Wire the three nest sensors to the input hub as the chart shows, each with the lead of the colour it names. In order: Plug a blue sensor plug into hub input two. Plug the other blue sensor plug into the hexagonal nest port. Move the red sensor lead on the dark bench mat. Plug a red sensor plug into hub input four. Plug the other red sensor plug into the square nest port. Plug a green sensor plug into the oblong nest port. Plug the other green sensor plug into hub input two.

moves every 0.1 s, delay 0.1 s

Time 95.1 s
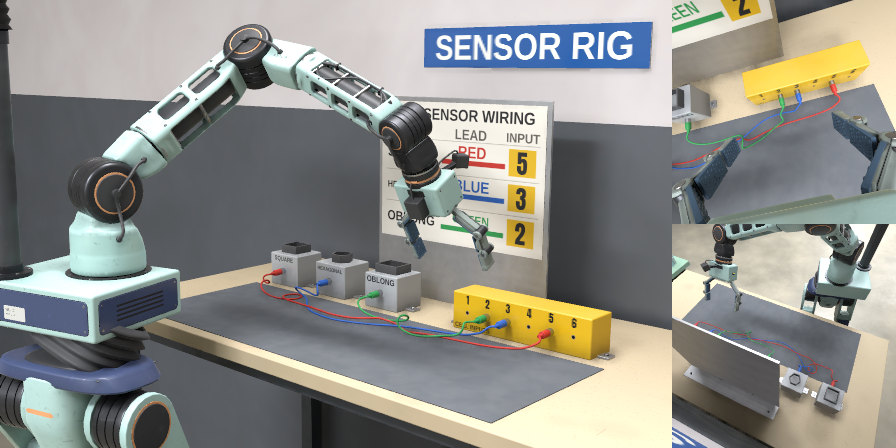C510 R551594659534588534571500430138e461502686

hold
hold
hold
hold
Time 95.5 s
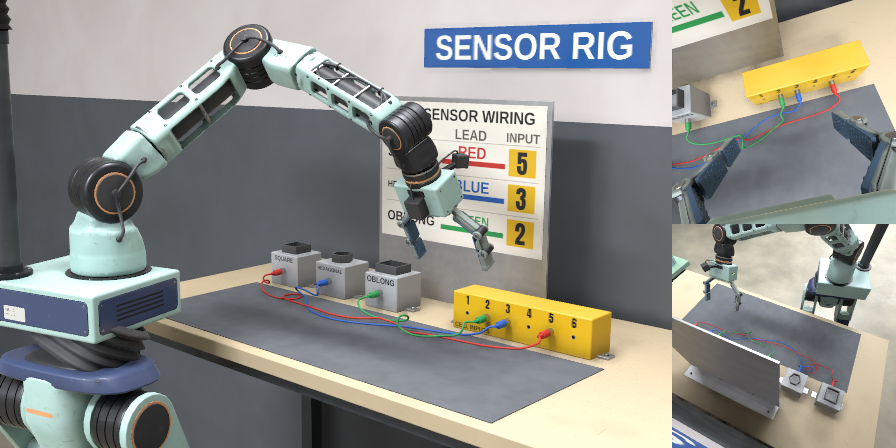C510 R551594659534588534571500430138e461502686

done
